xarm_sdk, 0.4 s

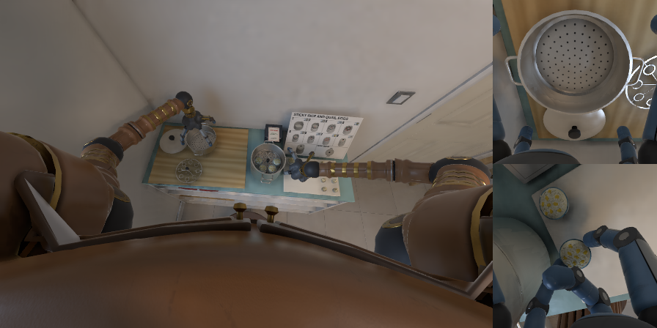R 497 -257 71, 33 7 -94, -89 -32 -34, 96, tips 0 -141 158, 30 -1 179, 0 -26 113, -30 0 179. L 675 373 143, -1 0 -100, -67 -74 0, 195, tips 0 124 169, 123 0 170, 0 -124 170, -124 0 170. Base. Camera 96 6 1049, 39 4 -92, 10 -100 0
right.set_servo_cartesian([497.4, -257.0, 71.1, -160.3, -2.7, -71.3])
right.set_gripper_position(417)
right.move_thumb(0.0, -141.3, 158.2)
right.move_index(30.5, -0.9, 179.0)
right.move_middle(0.0, -25.9, 113.1)
right.move_ring(-30.4, 0.0, 178.9)
left.set_servo_cartesian([675.2, 373.1, 143.1, 179.7, 0.3, -42.4])
left.set_gripper_position(850)
left.move_thumb(0.0, 124.2, 169.5)
left.move_index(123.4, -0.2, 170.3)
left.move_middle(-0.1, -123.7, 170.4)
left.move_ring(-123.6, 0.1, 170.0)
base.move(0.0, 0.0, 0.0)

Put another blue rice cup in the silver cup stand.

right.set_servo_cartesian([498.7, -255.0, 159.4, -160.2, -2.7, -72.0])
right.set_gripper_position(414)
right.move_thumb(0.0, -141.5, 157.9)
right.move_index(21.5, -1.2, 175.4)
right.move_middle(0.0, -25.8, 113.0)
right.move_ring(-20.7, 0.0, 174.5)
left.set_servo_cartesian([675.1, 373.2, 143.0, 179.7, 0.2, -42.4])
left.set_gripper_position(848)
left.move_index(123.3, -0.3, 170.3)
left.move_middle(-0.1, -124.1, 170.2)
left.move_ring(-123.6, 0.2, 169.9)
base.move(0.0, -0.1, 0.0)
